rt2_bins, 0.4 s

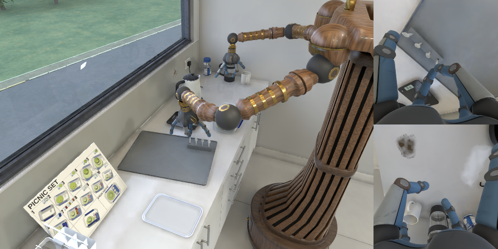R 695 -539 168, -1 2 -100, 85 -53 -2, 53, tips 0 -37 179, 146 0 158, 0 36 179, -146 0 157. L 698 252 113, -7 -9 -99, -18 98 -8, 0, tips 0 9 179, 118 0 176, 0 -9 179, -116 0 176. Base. Camera 151 1445 1102, 35 -74 -57, -91 -42 -2

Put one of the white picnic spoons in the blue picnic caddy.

0 128 128 128 128 128 128 185 128 128 128 128 128 128 128 128 128 128 128 128 126 118 165 128 128 127 255 128 128 128 126 128 129 128 128 128 128 128 128 128 128 128
